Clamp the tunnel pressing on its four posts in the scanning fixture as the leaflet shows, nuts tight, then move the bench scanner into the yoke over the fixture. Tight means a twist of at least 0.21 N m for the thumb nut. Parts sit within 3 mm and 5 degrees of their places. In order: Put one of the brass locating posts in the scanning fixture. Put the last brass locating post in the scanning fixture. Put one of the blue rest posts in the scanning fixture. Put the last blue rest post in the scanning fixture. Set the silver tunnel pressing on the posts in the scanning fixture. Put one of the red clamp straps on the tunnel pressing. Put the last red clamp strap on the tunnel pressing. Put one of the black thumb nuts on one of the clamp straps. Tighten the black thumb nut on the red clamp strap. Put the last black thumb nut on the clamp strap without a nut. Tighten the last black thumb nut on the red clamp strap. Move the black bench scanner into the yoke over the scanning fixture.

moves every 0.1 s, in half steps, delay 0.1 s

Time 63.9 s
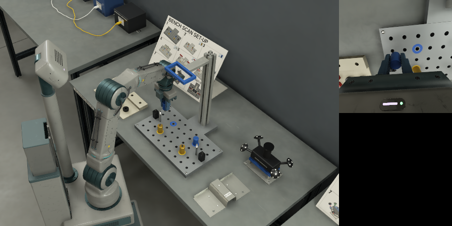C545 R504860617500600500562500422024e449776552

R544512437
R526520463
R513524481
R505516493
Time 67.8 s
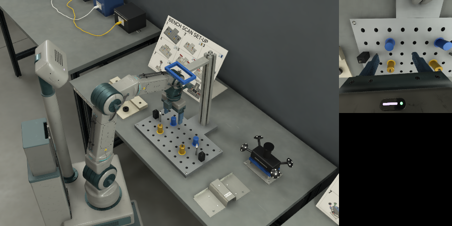C545 R509855596501600500573499432082e443773539

R506486380500454500500
R526488382500452500500
R544490387498452501500
R558494392498454501500
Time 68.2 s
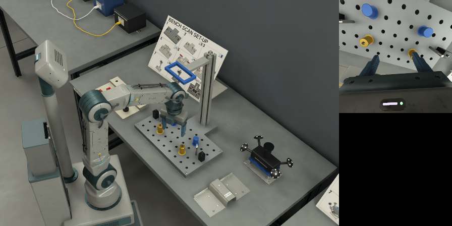C545 R512853571501600500592499460082e437772531

R562494393499454498500
R565496394499452498500
R567500397499452498500
R573512400498452501500
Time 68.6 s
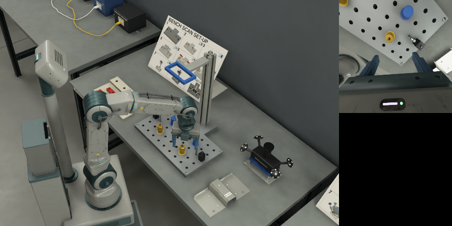C545 R525852548501600500600499493082e443772532

R579522405500452500500
R586532410499454498500e586518527
R587534411499454498500
R584534417499454498500
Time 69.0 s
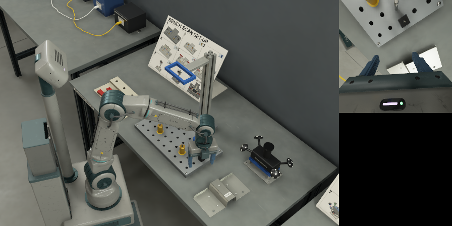C545 R542857528500600500596500527082e461776537

R579532420499458498500
R565526435499464498500
R548520455500472497500
R529512473500484497500
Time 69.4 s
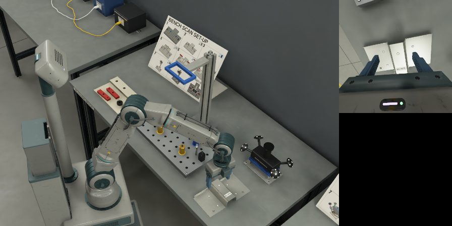C545 R558863512500600500584500554082e477783535

hold
R504500499500498500500
hold
R500502500
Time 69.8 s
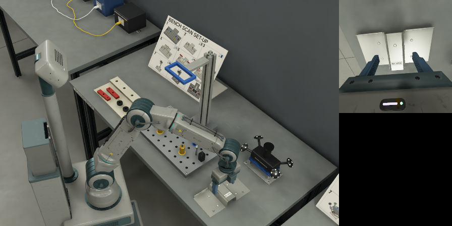C545 R560864510501600501581499558082e478784535

R498508501
R500522500
R503536500
R502542499
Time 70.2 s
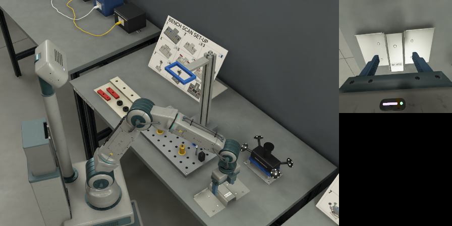C545 R560867510501600501581499558082e480785535

R500540500
R500532500
R500520500
hold
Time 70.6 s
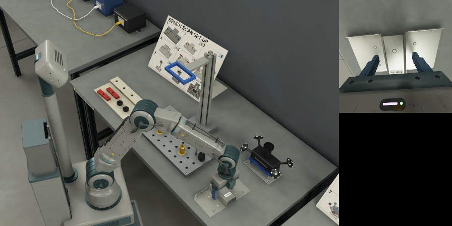C545 R560875510500600501581499558082e482786535

R500500500
R500500500
hold
R500500500500500500460
R500500500500500500460
R500500500500500500460
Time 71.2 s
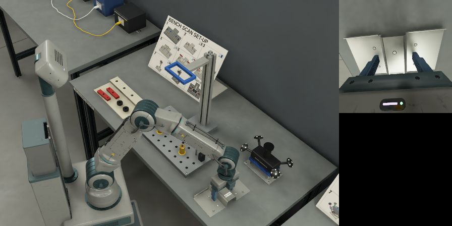C545 R560875510501600501581499558064e482786535

R500500500500500500460
R500500500500500500490
R500500500500500500490
R500494500500500500490
R500482500
R500466500
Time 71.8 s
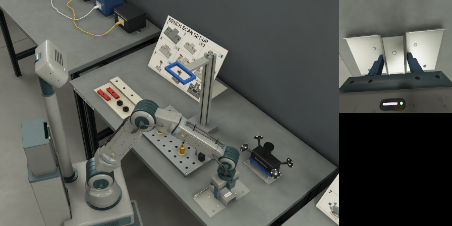C545 R560874510500600501581499558055e481786535

R500456500
R500452500
R500456500
R497470500e492498506
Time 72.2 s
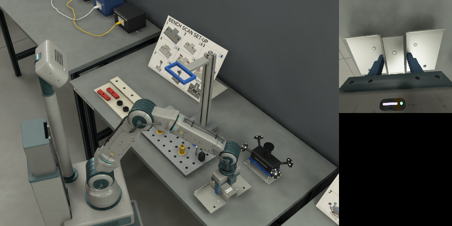C545 R560865510501600501581499558055e479784534

Re498500507
hold
R500496500
R500496500
R500484500
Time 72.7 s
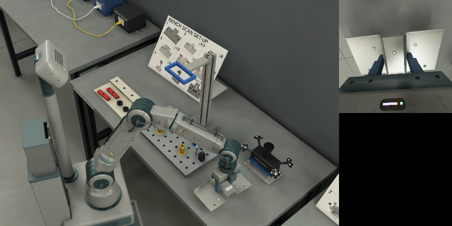C545 R560864510501600501581499558055e479784535

R499462498
R494440505500504500500
R487428516500510500500
R470440538500524500500
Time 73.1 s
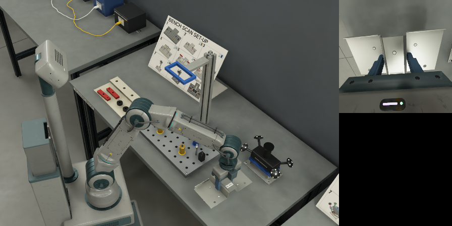C545 R559856511500600501583499556055e475782535

R447466565500540500500
R430488585500552500500
R421496595500560500500
R417496601500564500500
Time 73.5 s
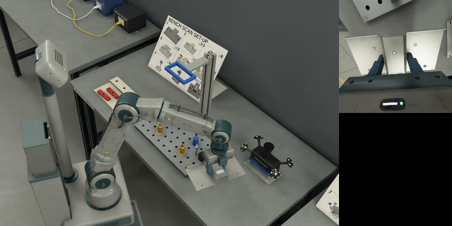C545 R548850525501600500596499528055e459776537

R418496605501566502500
R418496605501566502500
R417498603501566502500
R416496602500566500500
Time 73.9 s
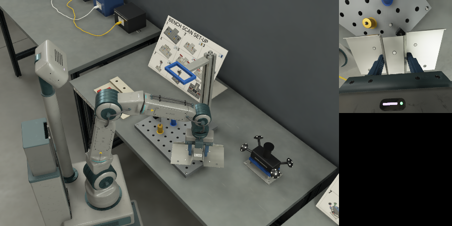C545 R530850547501600499598499479055e443773533

R416496602501566502500
R420498601501564502500
R425500594501560502500
R449504582501548502500
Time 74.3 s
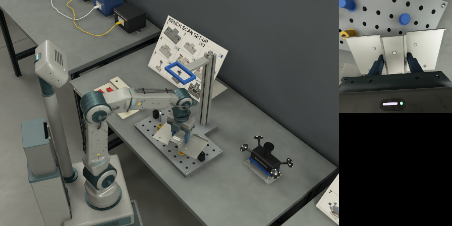C545 R513850568501600499577499436055e436772530

R484508568501530502500
R512516552500516500500
R523520533
R518516516
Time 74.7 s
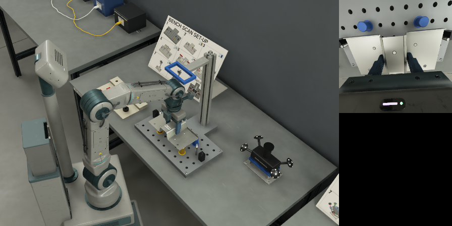C545 R510853582500600499562499422055e440772535

R511506507
hold
hold
hold
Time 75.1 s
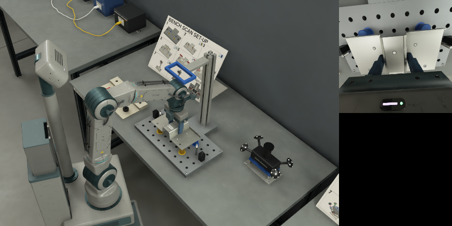C545 R512855583500600499562499422055e441772537

R507498505
R515500508502500499500
R516502510
R511500507502502499500
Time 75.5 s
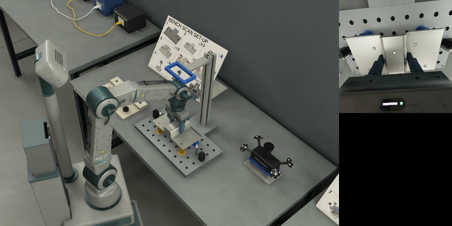C545 R514856585501600499562499422055e443773538

R507504505
R503508500
R500512500
R499512498
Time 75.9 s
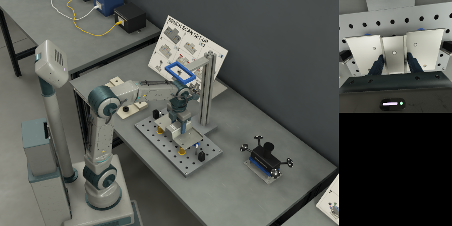C545 R515858585501600500562499421055e444773539

R499514498
R499512498
R500506500
hold
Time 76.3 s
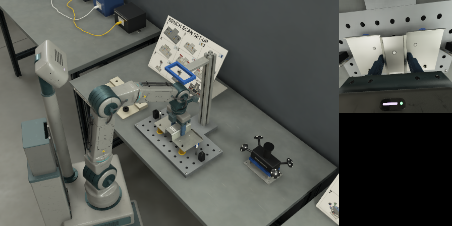C545 R515860585501600500562499421055e445773540

hold
R500504500500500500515
R500504500500500500514
hold
hold
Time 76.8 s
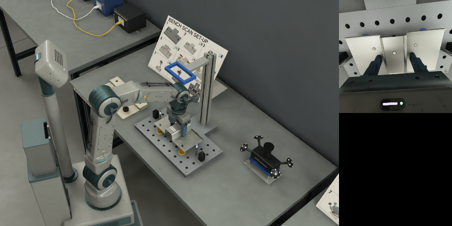C545 R515861585501600500562499421069e445773540

R493492495
R482478484
R468462474
R457448468498500501500
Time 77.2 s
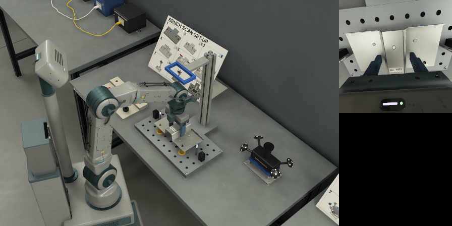C545 R511856582501600500562499421069e440772536

R451450479498504501500
R450466500498512501500
R445486528498522501500
R434498555501534502500
